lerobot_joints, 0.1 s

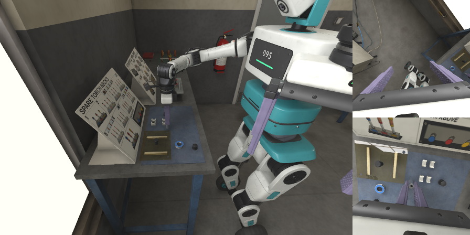R joints 70 27 -75 89 -108 95 63, 490 -119 54, 0 0 -100, -8 -100 0, 17. L joints 156 79 -121 118 -63 114 -89, 306 378 323, 0 0 -100, 76 -65 0, 128. Torso joints 384. Base. Camera 532 523 542, -11 -80 -59, -99 13 1
{"right_j1.pos": 69.9, "right_j2.pos": 27.3, "right_j3.pos": -74.8, "right_j4.pos": 89.4, "right_j5.pos": -107.9, "right_j6.pos": 95.0, "right_j7.pos": 63.3, "right_grip.pos": 13, "left_j1.pos": 155.5, "left_j2.pos": 78.8, "left_j3.pos": -120.8, "left_j4.pos": 117.5, "left_j5.pos": -63.2, "left_j6.pos": 114.2, "left_j7.pos": -89.5, "left_grip.pos": 100, "t1.pos": 383.7, "forward.pos": 0.0, "left.pos": 0.0, "turn_left.pos": 0.0}

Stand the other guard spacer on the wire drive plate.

{"right_j1.pos": 71.8, "right_j2.pos": 27.5, "right_j3.pos": -73.7, "right_j4.pos": 90.3, "right_j5.pos": -106.2, "right_j6.pos": 97.3, "right_j7.pos": 64.0, "right_grip.pos": 10, "left_j1.pos": 155.5, "left_j2.pos": 78.8, "left_j3.pos": -120.8, "left_j4.pos": 117.6, "left_j5.pos": -63.2, "left_j6.pos": 114.2, "left_j7.pos": -89.5, "left_grip.pos": 100, "t1.pos": 383.8, "forward.pos": 0.0, "left.pos": 0.0, "turn_left.pos": 0.0}
